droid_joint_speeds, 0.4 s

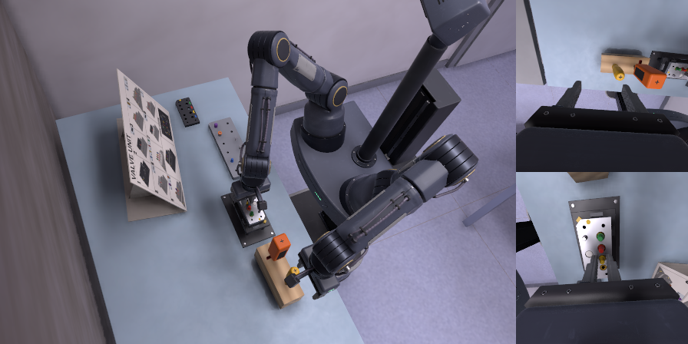R joints -16 48 19 103 -42 51 -27, 414 -1 113, 0 0 -100, 100 -1 0, 16. L joints -37 13 -53 99 -9 69 -12, 407 329 284, 0 -1 -100, 0 -100 1, 76. Torso joints 596. Base. Camera 773 490 1349, -30 -40 -86, -90 42 12

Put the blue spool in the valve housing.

[0.00, -0.04, 0.02, -0.01, 0.03, 0.05, -0.03, 0.82, 0.00, 0.00, 0.00, 0.00, 0.00, 0.00, 0.00, 0.31, 0.000, 0.000, 0.000, 0.000]
